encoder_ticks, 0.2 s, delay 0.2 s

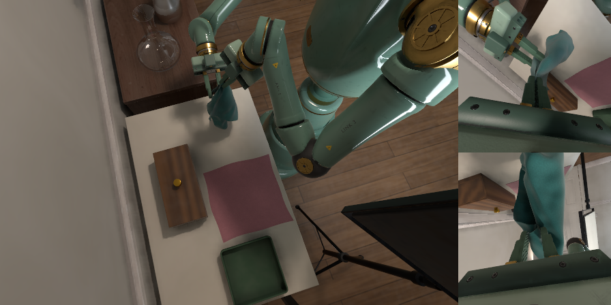R joints 46 4 -75 43 -65 68 -129, 409 106 1015, -23 92 -31, -97 -25 -2, 24. L joints 24 26 -51 128 61 -131 -29, 376 120 1106, 47 -1 -88, -63 70 -34, 3. Torso joints 553. Base. Camera 351 517 1738, 1 -28 -96, -100 -4 0
2571,2098,1197,2540,1307,2824,586,24,2326,2347,1473,3509,2746,555,1720,3,553,0,0,2048

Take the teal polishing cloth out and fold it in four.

2571,2096,1198,2536,1308,2826,584,21,2326,2347,1473,3509,2746,555,1720,5,553,0,0,2048
